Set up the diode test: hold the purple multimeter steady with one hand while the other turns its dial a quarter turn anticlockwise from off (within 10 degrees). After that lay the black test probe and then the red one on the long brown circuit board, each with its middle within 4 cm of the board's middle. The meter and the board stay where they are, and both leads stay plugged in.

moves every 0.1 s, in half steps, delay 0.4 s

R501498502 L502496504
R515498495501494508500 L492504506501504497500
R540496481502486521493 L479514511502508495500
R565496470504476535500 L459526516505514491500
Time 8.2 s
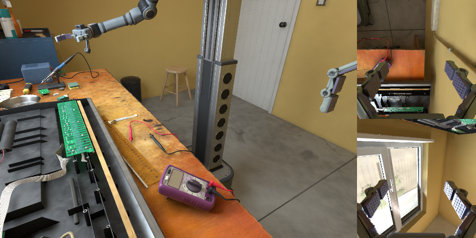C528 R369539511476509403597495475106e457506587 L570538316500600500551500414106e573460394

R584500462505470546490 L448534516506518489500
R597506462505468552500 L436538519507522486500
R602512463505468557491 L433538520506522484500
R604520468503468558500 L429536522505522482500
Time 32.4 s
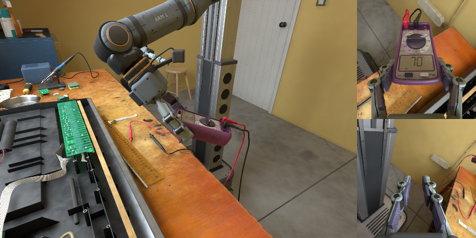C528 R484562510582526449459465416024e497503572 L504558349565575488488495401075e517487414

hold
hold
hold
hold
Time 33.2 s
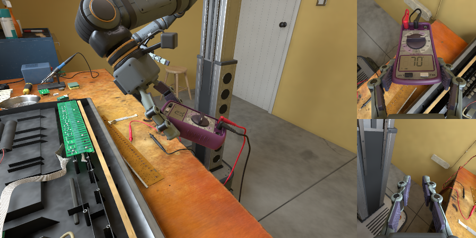C528 R484562510582526449459465416024e497503572 L500552342561578486477500403075e513482410

hold
hold
hold
hold
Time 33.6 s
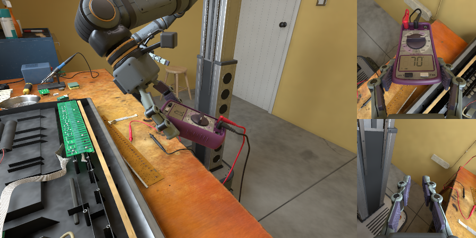C528 R484562510582526449459465416024e497503572 L499551342561578485477500403075e514482411

R500500504 L500496504
R500508504e498510501 L500504504e501510502
R501520502e500522500 L500516504e501524502
R501534502e500536500 L502530504e501538502
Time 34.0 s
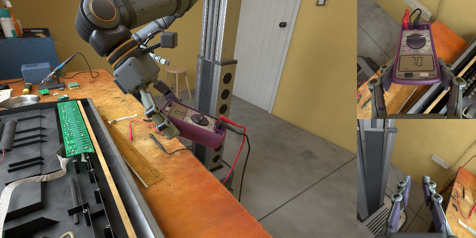C528 R484562510582526449459465416024e497503572 L500551342561578486477500403075e514482411

R501544502e499546498 L501542502e498544501
R501556502e497552497 L501554502e493546499
R501564502e493554494 L501562502e491546499
R501562502e496554495 L502558504e493548499
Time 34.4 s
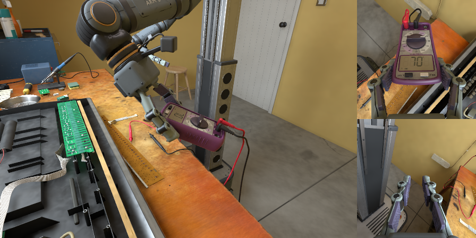C528 R484565510582526449459465416024e497505572 L499554342561578485477500403075e514484411

R501554502e497552499 L500550504e498550501
R502548504e500550500 L500544504e500552500
R502550504e500550500 L502546504e498550501
R502550504e500550500 L501546502e497550499
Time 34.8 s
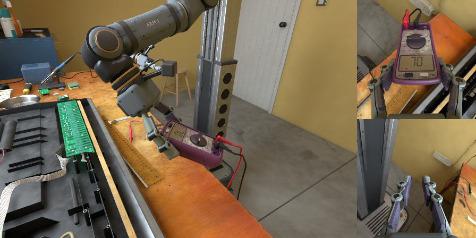C528 R484577510582526449459465416024e496517571 L500566342562578486477500403075e513495411

R501550502e498552501 L501548502e497550499
R501550502e500552500 L501546502e500550500
R501550502e498552501 L502548504e500552500
R501552502e497552499 L502548504e498550501
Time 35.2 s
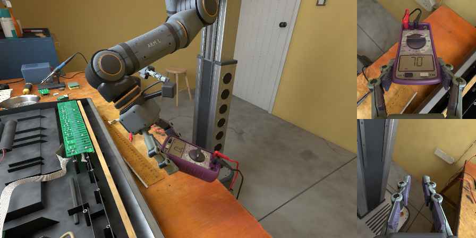C528 R484585510582526449459465416024e496524572 L500575342561578485477500403075e513503411

R501548502e500550500 L502546504e498550501
R499540503e502548504 L501536502e504552500
R499528503e504538505 L501524502e507544501
Le503522501
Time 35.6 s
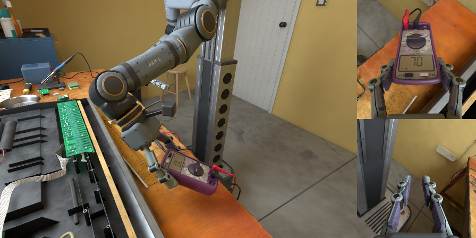C528 R484595510582526449459465416024e497534572 L500585342561578486477500403075e513513411

L502500504
R502500504
hold
R501500502
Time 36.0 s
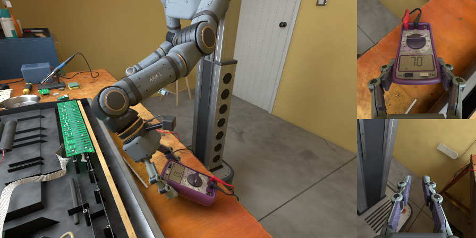C528 R484602510582526449459465416024e497544572 L500592342561578485477500403075e514524411

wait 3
L499504503
L498512501
L498514501497502499500
L498510501
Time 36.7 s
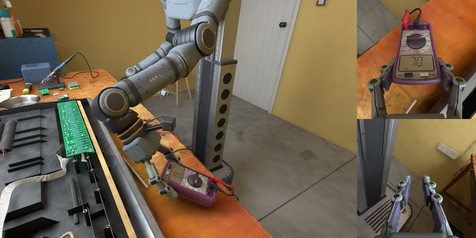C528 R484602510582526449459465416024e497544572 L499592342561578486477500403075e514523411

hold
hold
hold
hold
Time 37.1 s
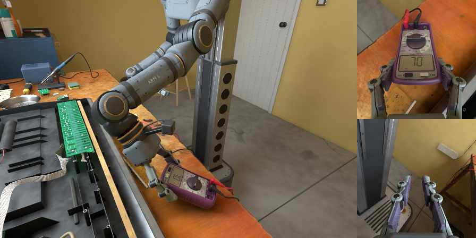C528 R484602510582526449459465416024e497544572 L499595342562577485477500403075e511522411

L502498504500500500520
hold
hold
hold
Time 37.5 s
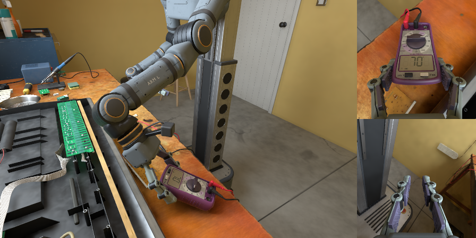C528 R484602510582526449459465416024e497544572 L499595342561577484476499403075e511521410

hold
hold
L497492503
L483472505
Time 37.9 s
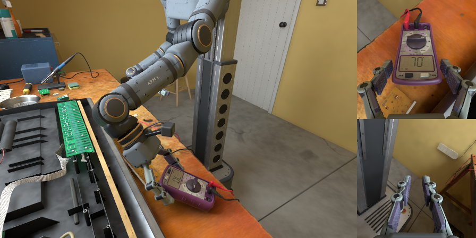C528 R484602510582526449459465416024e497544572 L499595342561577484476499403096e511521410

L465448511502500504500
L443432518505504511500
L425428528510508518484
L407438538516514528500
L398450546522518536468
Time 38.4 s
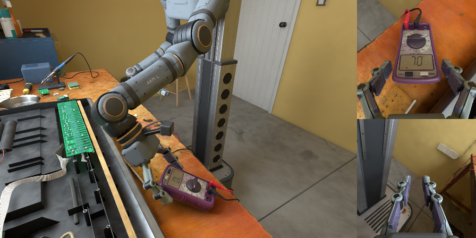C528 R484602510582526449459465416024e497544572 L498594342562577484476499403095e511521411

L400462552525524544500
L410472554527528547470
L432484554527530547500
L461498552529532546474
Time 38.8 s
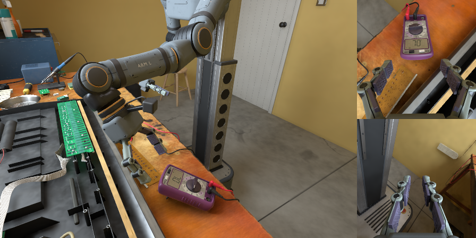C528 R484602510582526449459465416024e497544572 L482581347549586486470502405083e511523413

L508522549528532545500
L550540546528532540500
L581550552528530536500
L588546562530530533500
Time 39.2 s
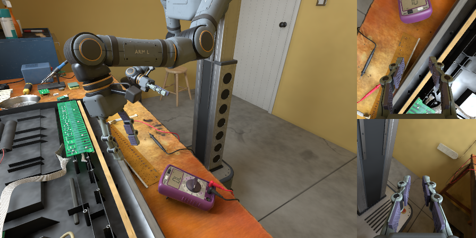C528 R484602510582526449459465416024e497544572 L467576356524597494454506411047e514526413

L577536582532530534500
L559522596532530534500
L539508601531528532500
L525498594528524529500
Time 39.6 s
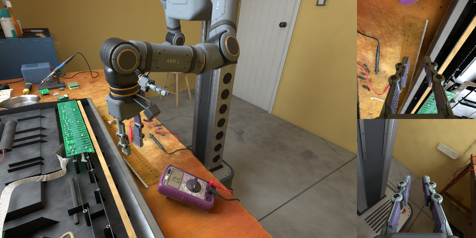C528 R484602510582526449459465416024e497544572 L473582364499600508436506424030e536530412

L514492579524518525500
L509490561519512520500
L505492537514506512500
L503494518
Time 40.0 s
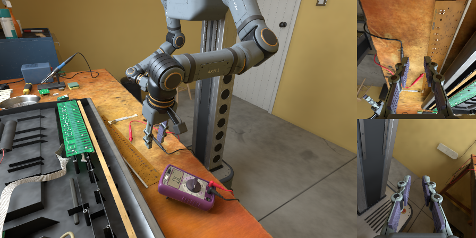C528 R484602510582526449459465416024e497544572 L485588383481593530420503440030e564524411

hold
hold
hold
hold
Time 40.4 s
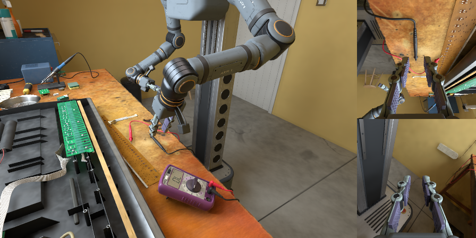C528 R484602510582526449459465416024e497544572 L486586392474587541416500446030e569521411

hold
L500500500
hold
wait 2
L497522508
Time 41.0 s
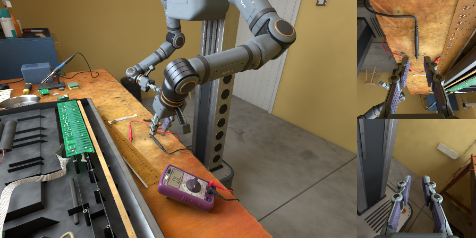C528 R484602510582526449459465416024e497544572 L487586393473587542416500446030e569521411

L493544514
L491554519
L490548517498502501496
L492538517
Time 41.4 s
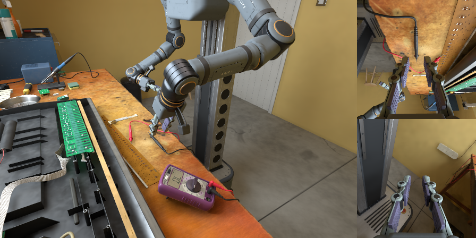C528 R484602510582526449459465416024e497544572 L486588393473587542416500446030e569522412

L495526513
L497514508
hold
hold
